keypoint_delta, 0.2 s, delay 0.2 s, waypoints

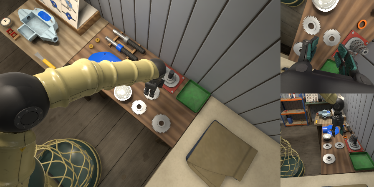R 64 878 308, 1 100 1, 41 -1 91, 61. Camera 1030, 0 95 30, 100 0 0

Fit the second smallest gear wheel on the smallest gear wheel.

R462507464499499498499500498
